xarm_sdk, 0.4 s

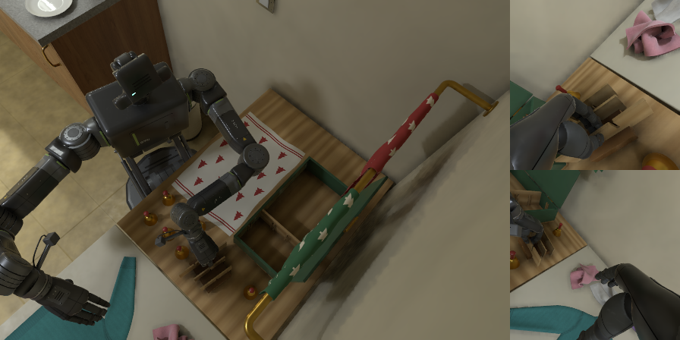R 520 -381 1062, 0 0 -100, 85 52 0, 96, tips 15 -12 123, 21 106 124, 4 106 125, -13 107 122, -28 104 102. L 550 -66 825, 0 0 -100, -100 -7 0, 0, tips 15 -40 124, 23 -54 125, 7 -54 125, -10 -40 60, -21 -40 54. Base. Camera 784 -97 2052, -32 28 -91, 54 84 7
right.set_servo_cartesian([519.9, -381.1, 1062.2, -180.0, 0.0, 121.3])
right.set_gripper_position(850)
right.move_thumb(15.0, -12.0, 123.1)
right.move_index(21.1, 105.7, 124.2)
right.move_middle(4.0, 106.3, 125.3)
right.move_ring(-12.5, 106.8, 121.6)
right.move_little(-28.2, 104.4, 102.2)
left.set_servo_cartesian([550.2, -66.3, 825.0, -179.9, -0.3, -86.2])
left.set_gripper_position(0)
left.move_thumb(15.2, -39.6, 123.7)
left.move_index(23.1, -54.1, 125.0)
left.move_middle(6.8, -54.0, 125.2)
left.move_ring(-9.8, -40.0, 59.8)
left.move_little(-21.3, -39.8, 54.1)
base.move(0.0, 0.0, 0.0)

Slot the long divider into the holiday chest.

right.set_servo_cartesian([520.1, -381.2, 1062.2, -180.1, 0.0, 121.3])
right.move_thumb(14.9, -11.9, 123.1)
right.move_index(21.1, 105.6, 124.3)
right.move_middle(3.9, 106.2, 125.3)
right.move_ring(-12.6, 106.7, 121.6)
right.move_little(-28.2, 104.3, 102.2)
left.set_servo_cartesian([550.5, -65.5, 864.0, -179.9, -0.3, -86.1])
left.move_thumb(18.2, -62.4, 113.8)
left.move_index(20.8, -42.4, 120.1)
left.move_middle(5.4, -42.6, 118.4)
left.move_ring(-9.8, -41.6, 56.8)
left.move_little(-21.4, -41.0, 51.4)
